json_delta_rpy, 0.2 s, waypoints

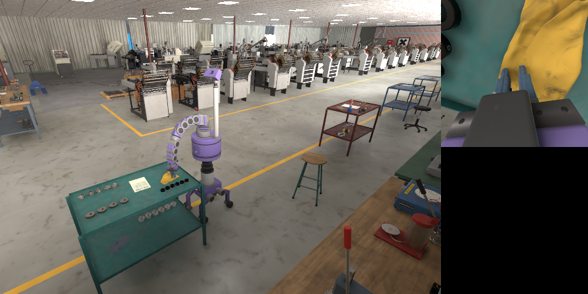R 563 173 17, 0 -1 -100, 65 -76 1, 18. Base. Camera 1516 1916 1256, -61 -67 -43, -74 67 0

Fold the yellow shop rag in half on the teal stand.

{"arm": {"position": {"x": -0.8, "y": 0.9, "z": -1.3}, "rotation": {"roll": -0.1, "pitch": -0.3, "yaw": -0.1}}}
